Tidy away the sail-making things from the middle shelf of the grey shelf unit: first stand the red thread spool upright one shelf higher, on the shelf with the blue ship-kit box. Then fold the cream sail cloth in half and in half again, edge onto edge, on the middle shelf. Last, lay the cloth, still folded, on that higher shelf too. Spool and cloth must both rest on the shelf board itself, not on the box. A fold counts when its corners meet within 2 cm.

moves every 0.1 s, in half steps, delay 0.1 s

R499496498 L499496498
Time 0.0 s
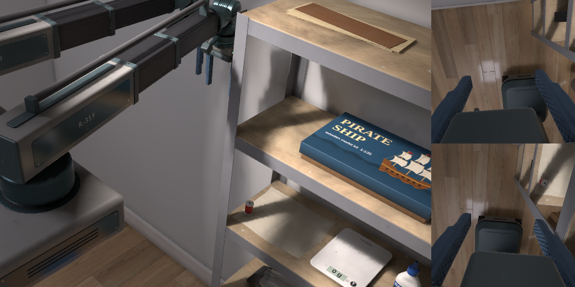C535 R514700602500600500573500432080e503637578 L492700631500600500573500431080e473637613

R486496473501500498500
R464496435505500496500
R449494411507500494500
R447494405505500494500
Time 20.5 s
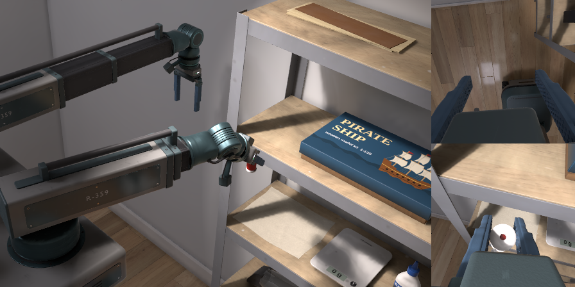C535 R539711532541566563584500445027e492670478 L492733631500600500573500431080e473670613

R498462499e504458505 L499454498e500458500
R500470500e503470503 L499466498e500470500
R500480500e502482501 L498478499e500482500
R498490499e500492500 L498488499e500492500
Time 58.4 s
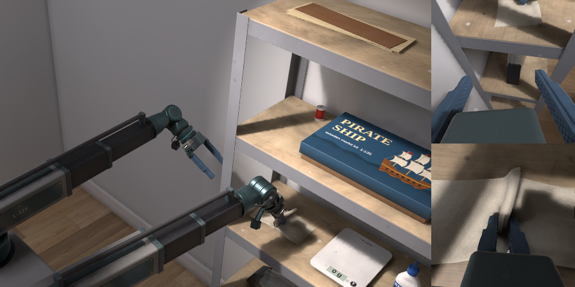C535 R571798567538583541574500432012e529746524 L522784608571560463453500412080e461746613

R499496498
R499490498506500500497
R499484498515500502500
R498480499522500510497
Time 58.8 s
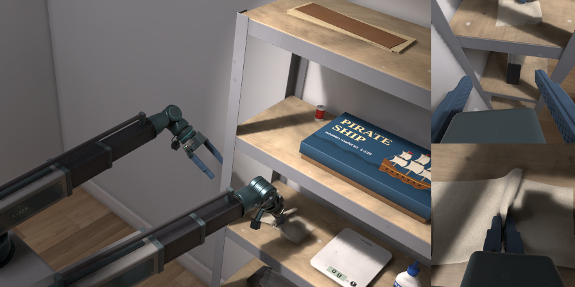C535 R571798567538582543574501432003e529746523 L522784608570560463453500412080e461746613

R496482501527500519500
R498482501526500524500
R497480503524500526507
R495474504526500526500
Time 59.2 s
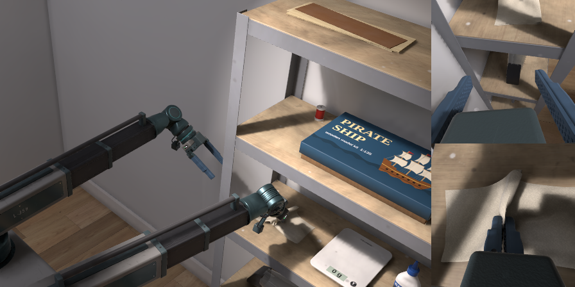C535 R571795567529577556572522434002e533746516 L522784608571560463453500412080e461746612

R493470504526500524500
R491466505526500524500
R490464507526500524500
R488460508526502526500
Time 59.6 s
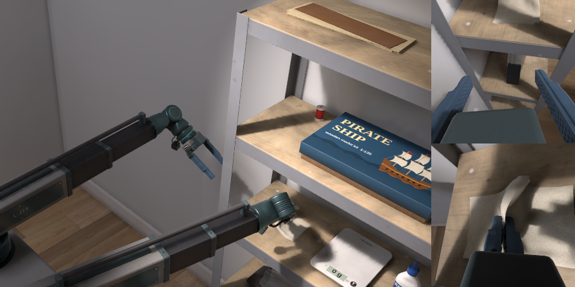C535 R570790568515569571565547440003e539746509 L522784608571560463453500412080e461746612

R486458510524502526500
R483454513526500526500
R478452517526500524500
R475452520523502522500
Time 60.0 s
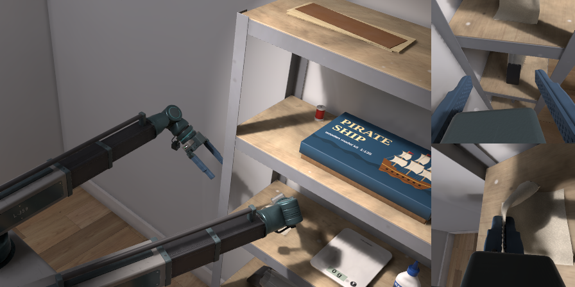C535 R567782571503556583554569451003e543746505 L522784608570560463453500412080e461746612

R468454526521502523500
R458462535518500518500
R455474538512500511500
R470484526
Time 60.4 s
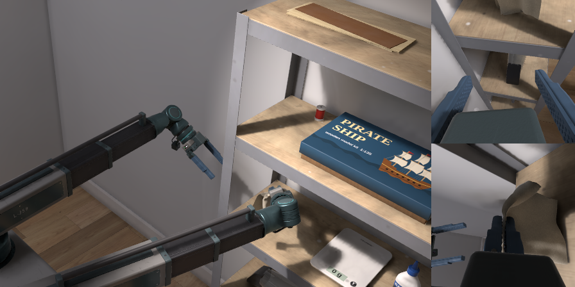C535 R561773576497543590541583462003e541746506 L522784608570560463453500412080e461746612

R490492507
hold
hold
hold
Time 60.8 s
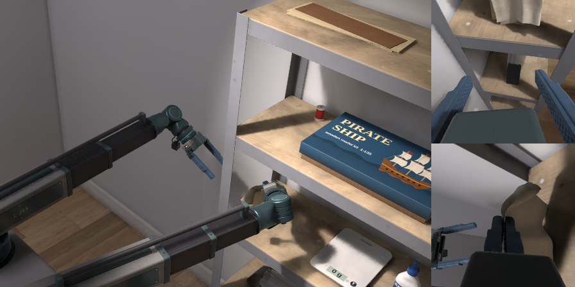C535 R557772580496541591540585464003e538746508 L522784608570560463453500412080e461746612

hold
hold
hold
hold
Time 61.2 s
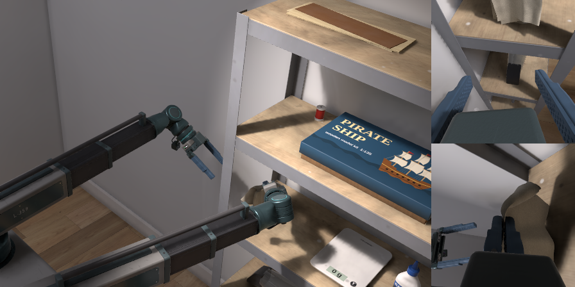C535 R557772580496541591540584464003e538746508 L522784608570560463453500412080e461746612

hold
hold
hold
hold
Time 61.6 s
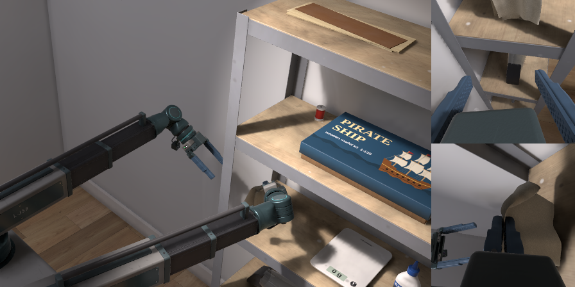C535 R557772580496541591540584464003e538746508 L522784608570560463453500412080e461746612

hold
hold
hold
hold
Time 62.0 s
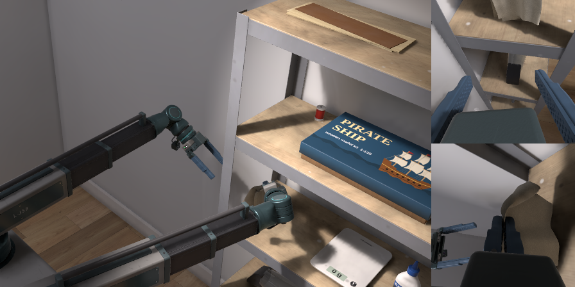C535 R557772580496541591540584464003e538746508 L522784608570560463453500412080e461746612

R514508485493496496500
R531522470488492493500
R543526460485492492500
R546524457485494492500
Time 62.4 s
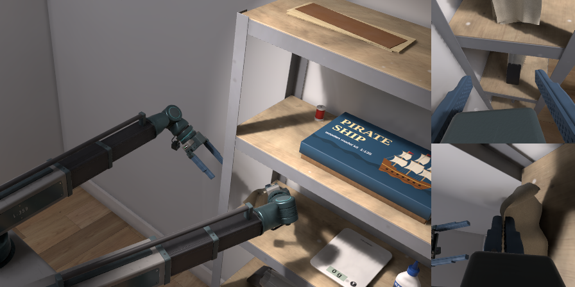C535 R560774577494545589543582462003e542746507 L522784608570560463453500412080e461746612

R545520455488496493500
R547520455488494493500
R547524455486492494500
R548526457484490496500
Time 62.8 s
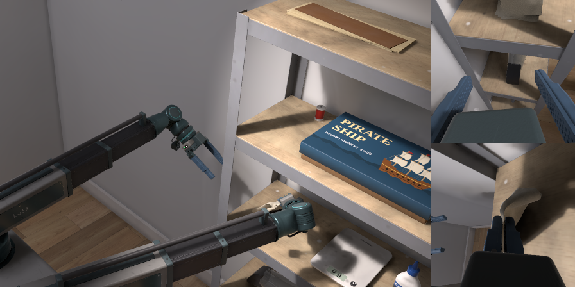C535 R570780567493554584549575456003e552746502 L522784608570560463453500412080e461746612

R546526457483490499500
R544528458481488499500
R539530462480488497500
R534528467480490495500
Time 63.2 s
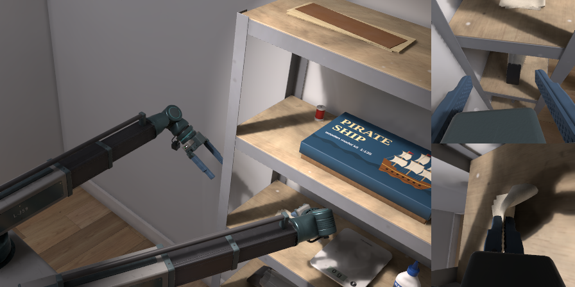C535 R581786558488564576554569451003e565746499 L522784608570560463453500412080e461746612

R518516482487494498500
hold
R498496499
hold
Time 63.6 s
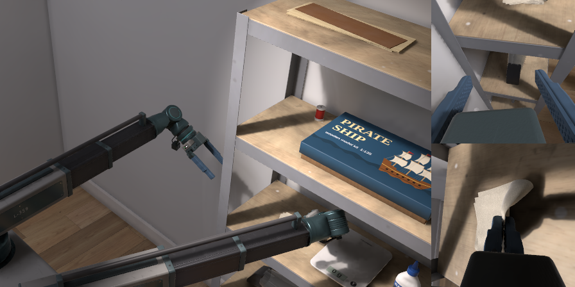C535 R585791554485571569557563448003e572746500 L522784608570560463453500412080e461746612

hold
hold
R498496501500500500529
hold
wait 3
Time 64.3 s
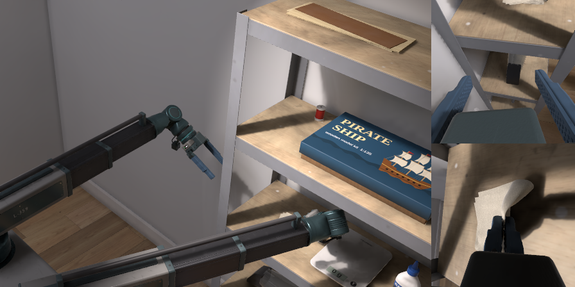C535 R585791554485571569557563448007e572746500 L522784608570560463453500412080e461746612

hold
hold
hold
R503490495504500493500
R507482488513498480500
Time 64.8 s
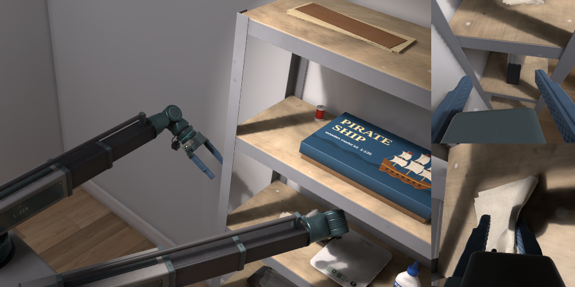C535 R585791554485571569557563448032e571746500 L522784608570560463453500412080e461746612

R509474483516498470500
R511472482518500468500
R508474485513500467500
R502480487508500464500
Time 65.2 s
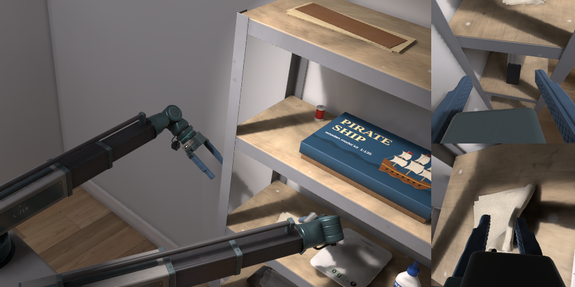C535 R588787551497565576569557455032e566746493 L522784608570560463453500412080e461746612

R495484489504502463500
R489486491499502463500
R485490492498500463500
R485490490494500464500
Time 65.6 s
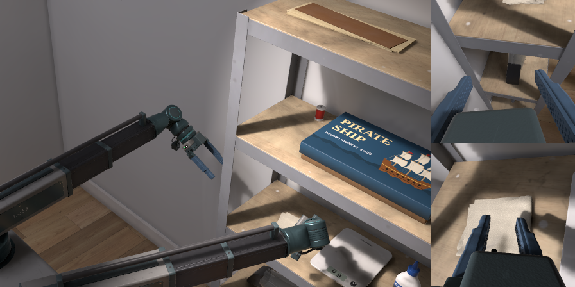C535 R587784549514560578582538456032e555746489 L522784608570560463453500412080e461746612

R482492489492504465500
R480492489490506465500
R471494486487512470509
R461498480487520479500
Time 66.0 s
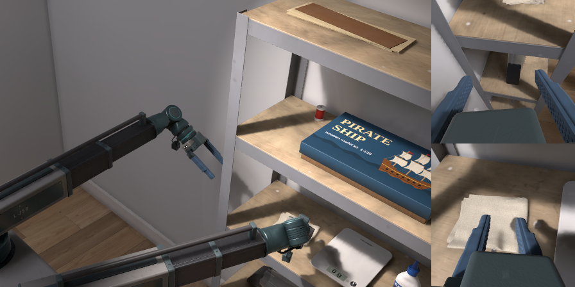C535 R584783547532559574587513453032e541746489 L522784608570560463453500412080e461746612

R451500477490528488518
R447504474493534498500
R458504479496528501500
R480500489498514501500
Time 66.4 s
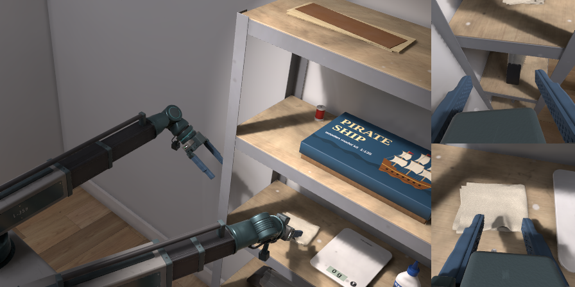C535 R574784542551560562577500436050e520746490 L522784608570560463453500412080e461746612

hold
R498498501
hold
hold
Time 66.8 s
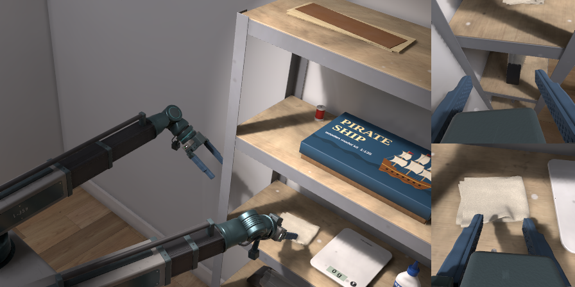C535 R572785541554561558573500432050e516746491 L522784608570560463453500412080e461746612

hold
R481512508493500506482
R461526518487500512464
R454532522484500515500
R458534519482500518500
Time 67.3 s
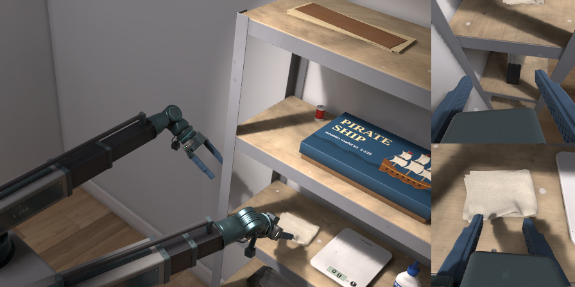C535 R568788543551566555573500432050e514746494 L522784608570560463453500412080e461746612

R467536516480500518500
R477534513480500518500
R486520508487500512500
R494506502
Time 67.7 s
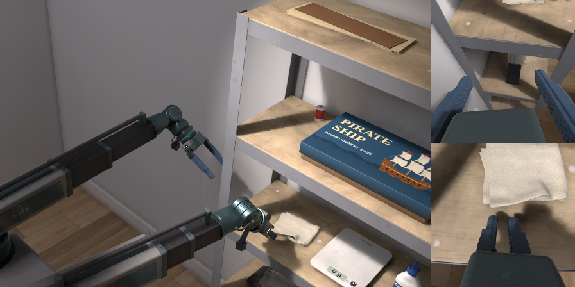C535 R561796547542579545573500432014e514746503 L522784608570560463453500412080e461746612

L498496499
hold
R500496500500500500500
R506498507
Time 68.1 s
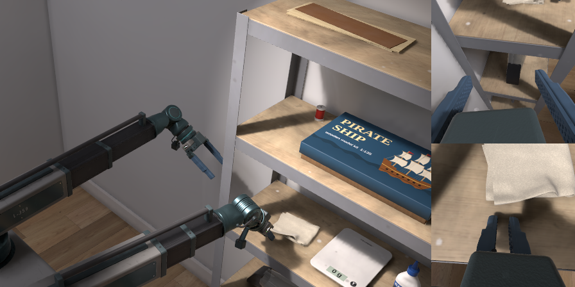C535 R560797547540581543573500432014e515746504 L522784608570560463453500412080e461746612

R512500511499500502500
R512500513
R508496512
R506496513
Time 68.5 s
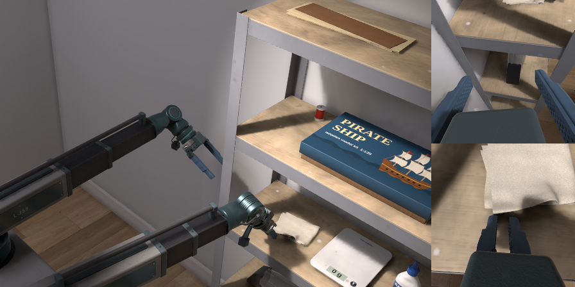C535 R562797550539582543573500432014e518746507 L522784608570560463453500412080e461746612

R508496512
R510496512
R507496510
hold
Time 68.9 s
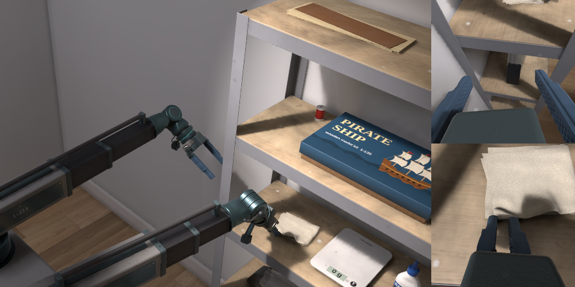C535 R564797553539581543573500432014e520746509 L522784608570560463453500412080e461746612

R501496502
hold
hold
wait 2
R481486508505500494500
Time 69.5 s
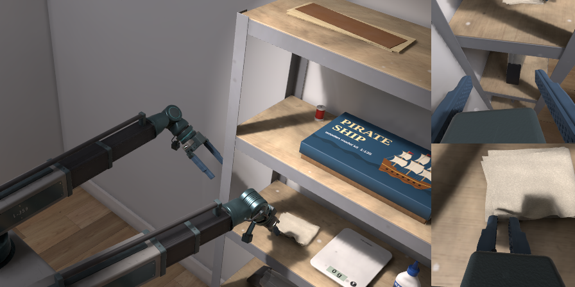C535 R565797553539581543573500432014e520746510 L522784608570560463453500412080e461746612

R469476522511500488500
R474472545511500488500
R492478565508500491500
R517490572
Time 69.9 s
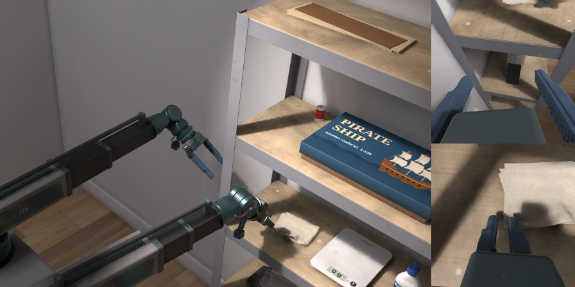C535 R560794560545576548573500432014e514746512 L522784608570560463453500412080e461746612

R538498566501500502500
R549502561499500504500
R547502555497500503500
R529500533
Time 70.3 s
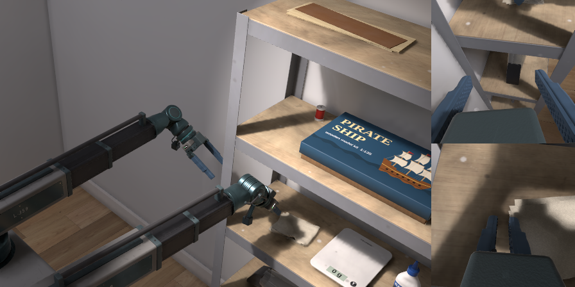C535 R569794575544576548573500432014e521746525 L522784608570560463453500412080e461746612

R509498510
hold
hold
hold
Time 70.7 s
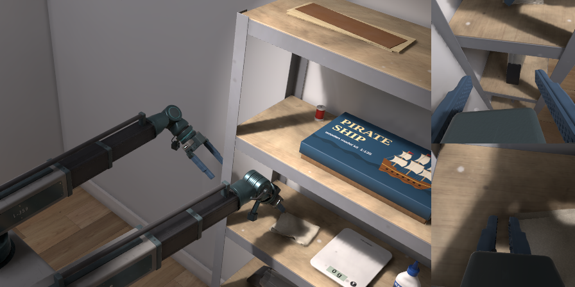C535 R571794577544577547573500432014e526746530 L522784608570560463453500412080e461746612

hold
R501506504495500506500
R502514508490500509500
R502516508488500510500
R499510504492500509500
R499504502495500506500
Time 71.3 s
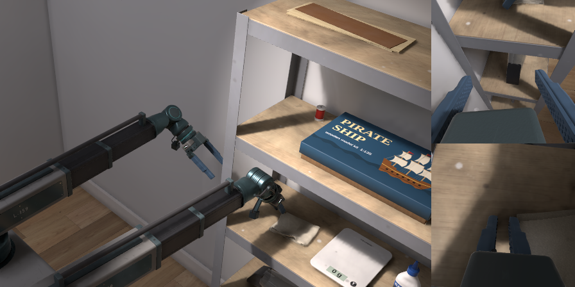C535 R572797579540582542573500432014e529746534 L522784608570560463453500412080e461746612

hold
hold
R503498503
R509498508
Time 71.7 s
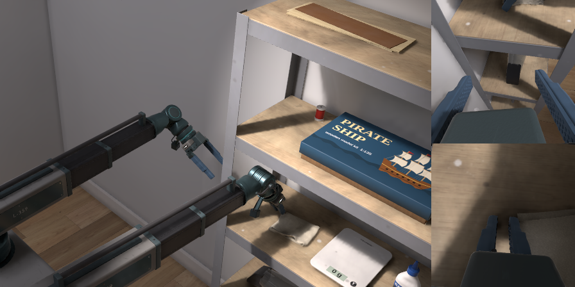C535 R572798579538583541573500432014e530746535 L522784608570560463453500412080e461746612

R512498513
R512498513
hold
R503498503
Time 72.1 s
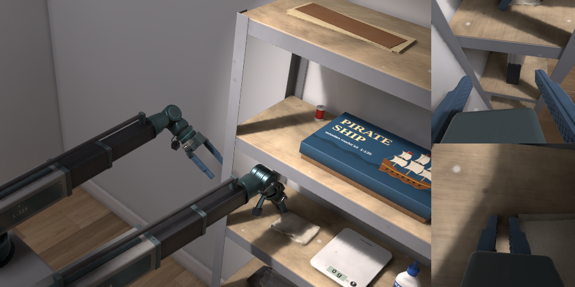C535 R574798581538583540573500432014e532746537 L522784608570560463453500412080e461746613

hold
hold
R496482495510500493500 L534502480501508502497
R492466488518500484500 L570504461503516503500
R484468475515500487500 L590506451504518505500
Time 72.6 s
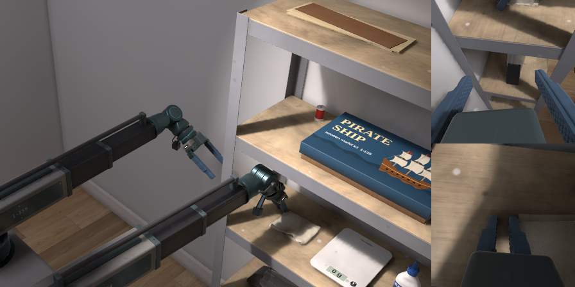C535 R574797581540581542573500432014e531746536 L525784607569561461451500413080e464746612

R476480469508500493500 L592508452504516507500
R473488466 L595508453504516507500
R473490464503500497500 L593508454506516507497
R475492466 L590510453506514507500
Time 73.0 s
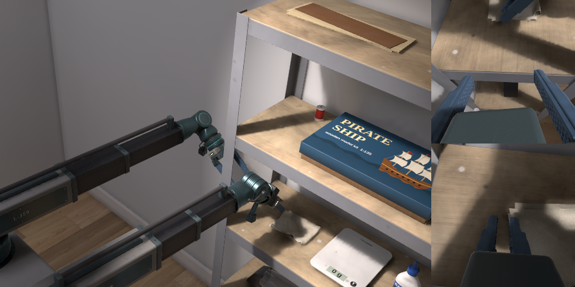C535 R570793575545575548573500432014e523746527 L545787596561565454440500420077e487746608

R476496469 L585512450507512508497
R479498473498500501500 L575516449509508510500
R479502473497500503500 L567518445509504510497
R479502473497500503500 L565518443510502512500
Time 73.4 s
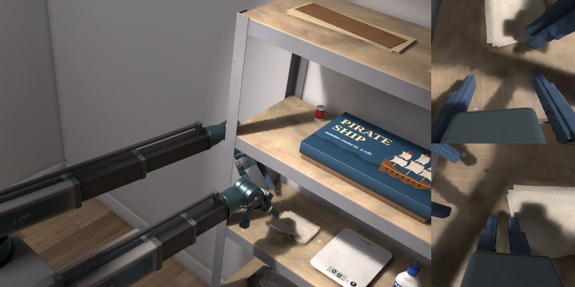C535 R565793569546575549573500432014e518746520 L563791585552571453433500425071e509746601

R483502476497500503500 L560516449509504510497
R489500484 L537508468508502506500
R494498495 L512500490502500501497
hold
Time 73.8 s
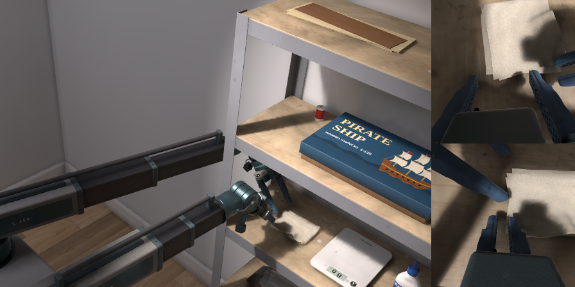C535 R562794564544576547573500432014e515746517 L575795575546577457432500427065e523746590

L498496501500500500497
hold
L498494499500500500497
L498494501
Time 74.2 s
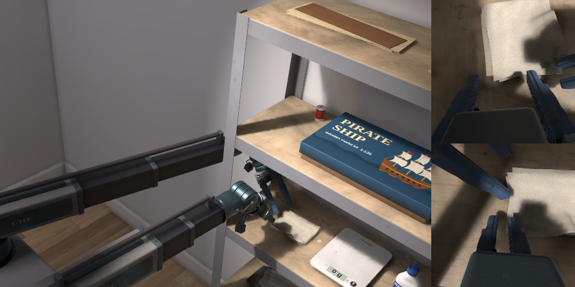C535 R561794564544577547573500432014e515746517 L575795575546578457432500427059e524746590

L498496501500500500497
hold
L498496499500500500497
hold
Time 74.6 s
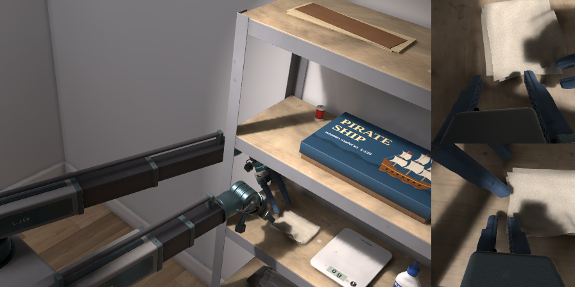C535 R561794564544577547573500432014e515746517 L575795575546577457432500427053e524746590

L498494501499500498497
hold
L500496500500500500497
L499496498
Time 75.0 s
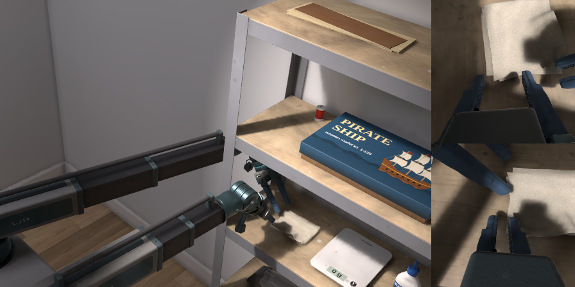C535 R561794564544577547573500432014e515746517 L575795575547577457432500427047e523746590

L498496499500500500497
L498496499
L498496501502500499497
hold
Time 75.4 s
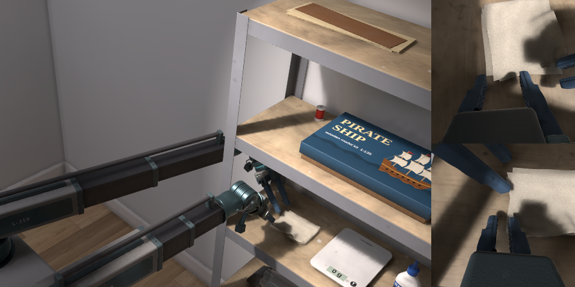C535 R561794564544577547573500432014e515746517 L575795575546577457432500427041e524746590

L498496499500500500497
hold
L499494498500500500497
hold
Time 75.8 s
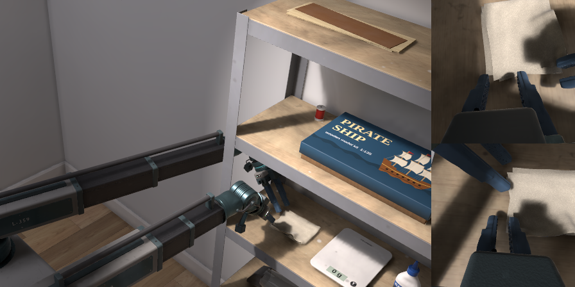C535 R561794564544577547573500432014e515746517 L575795575546577457432500427035e524746590

L498496501500500500497
L498496501
L498496501500500500497
hold
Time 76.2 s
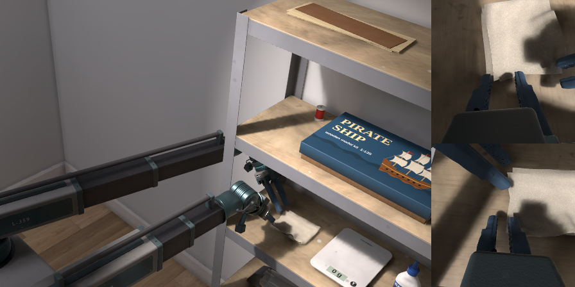C535 R561794564544577547573500432014e515746517 L575795575546577457432500427029e524746590

L498494499500500500497
hold
L499496498500500500497
hold
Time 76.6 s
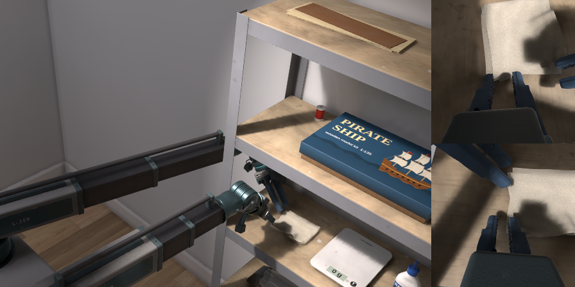C535 R561794564544577547573500432014e515746517 L575795575546577457432500427023e524746590

L498496501500500500497
hold
L498494499500500500497
hold
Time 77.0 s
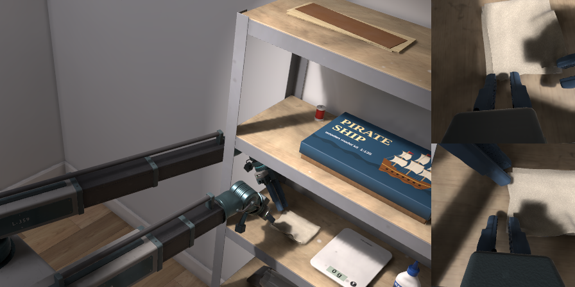C535 R561794564544577547573500432014e515746517 L575795575546577457432500427017e524746590

L499496498502500499497
hold
L498494501500500500497
L498494501
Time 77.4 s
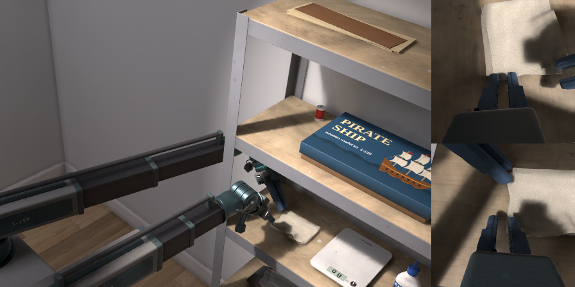C535 R561794564544577547573500432014e515746517 L575795575546578457432500427011e524746590

L500496500500502500494
R499500502499500502500 L501500498502504501500
R502504506497500503500 L503504495503506503500
R502506506495500504500 L505504494504506505500
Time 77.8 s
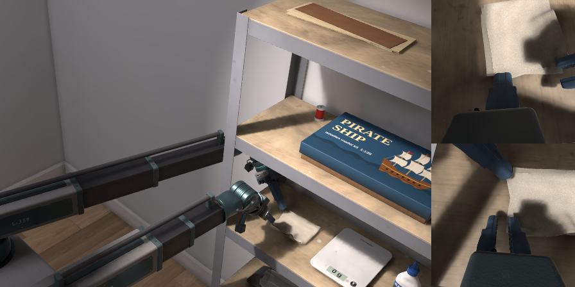C535 R561794564543577547573500432014e516746517 L576795575545578457431500428000e524746590

R500506506495500506500 L505504496506506505500
R499504504495500506500 L505504494506506505500
R501506504495500504500 L503506495506504505500
R501506502493500506500 L501506498506502505500
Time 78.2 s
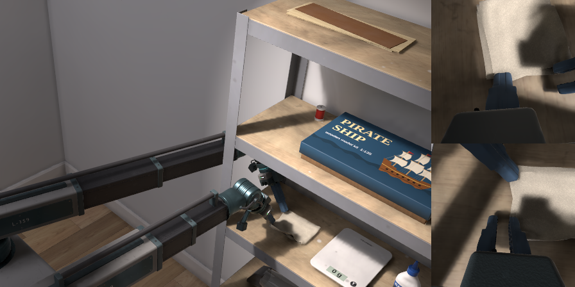C535 R562796566541580544573500432014e518746520 L577797574541581457428500431000e529746589

R498506501493500506500 L498504499506502505500
hold
hold
hold
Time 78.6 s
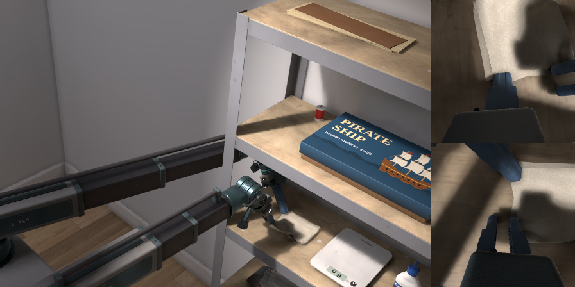C535 R562798566538583541573500432014e520746523 L577798574538583460427500432000e531746588

L503498503501496502500
L506498507501494502500
L509498510500492500500
L509498510500492500500
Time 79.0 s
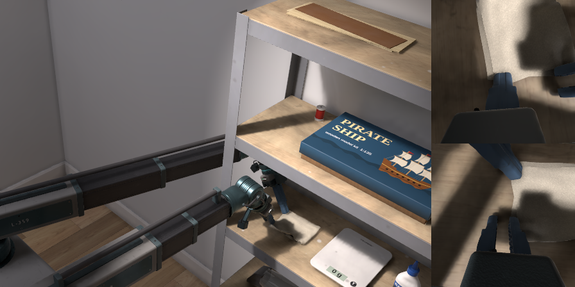C535 R562798566538583541573500432014e520746523 L578798574538583460428500430000e531746588

L509498510502492499500
L509498510502494499500
L504498507500496500500
L501498504
